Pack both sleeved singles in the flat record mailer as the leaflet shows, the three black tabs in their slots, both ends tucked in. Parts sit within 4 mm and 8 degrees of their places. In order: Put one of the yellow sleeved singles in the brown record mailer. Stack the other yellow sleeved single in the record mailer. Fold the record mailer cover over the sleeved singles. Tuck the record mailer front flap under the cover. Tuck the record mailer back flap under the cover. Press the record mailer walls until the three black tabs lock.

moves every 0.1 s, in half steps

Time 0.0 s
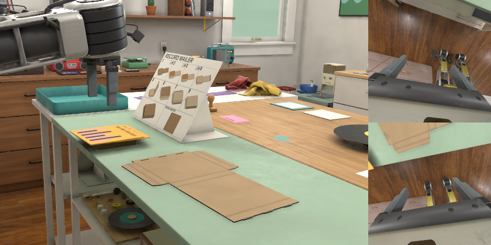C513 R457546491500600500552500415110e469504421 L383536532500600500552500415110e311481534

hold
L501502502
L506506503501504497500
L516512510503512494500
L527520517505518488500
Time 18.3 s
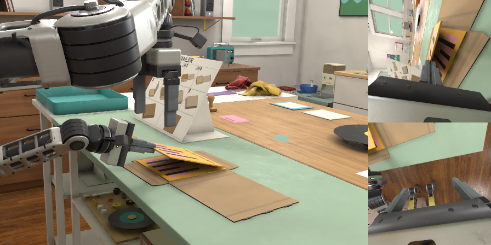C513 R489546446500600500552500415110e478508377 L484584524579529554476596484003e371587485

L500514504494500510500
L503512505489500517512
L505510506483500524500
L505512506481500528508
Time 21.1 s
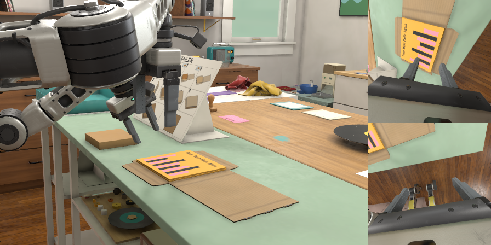C513 R489546446500600500552500415110e478508377 L480575522535591524425543449051e402565496

hold
hold
R500496500e499490498 L500496500e503494494
R500484500e499478498 L500484500e503482494
R500468500e500466500 L500468500e501468497
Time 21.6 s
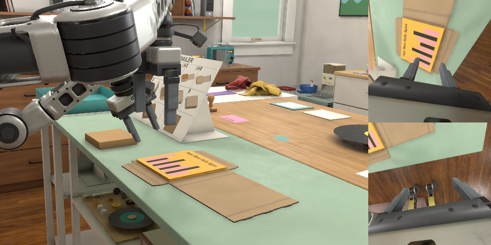C513 R489544446500600500552500415110e478506377 L480573522535591524425542449051e402563495

R500454500e500458500 L500454500e503456501
R500446500e499452503 L500446500e505450502
R500448500e499454503 L500450500e503452501
R500456500e500456500 L500456500e500456500
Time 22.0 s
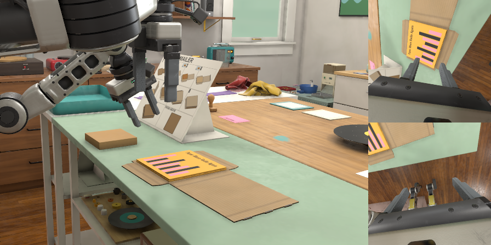C513 R489533446500600500552500415110e478497377 L480562522535591524425542449051e403554495

R500460500e500458500 L500458500e500456500
R500458500e500456500 L500458500e500456500
R500464500e500458500 L500464500e497458499
R500478500e501470497 L500478500e496470497
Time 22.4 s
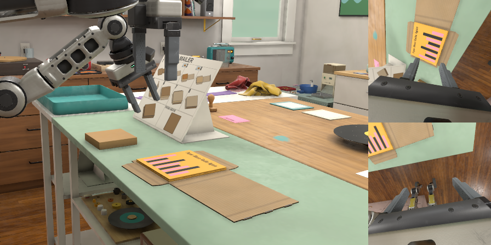C513 R489525446500600500552500415110e478487377 L480554522535591524425543449051e403544495

hold
hold
hold
hold
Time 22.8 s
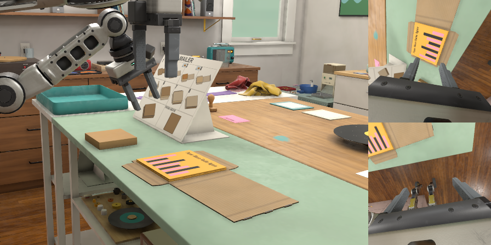C513 R489524446500600500552500415110e478486377 L480553522535591524425542449051e402543494

hold
B503500504
B512500515
B525501532
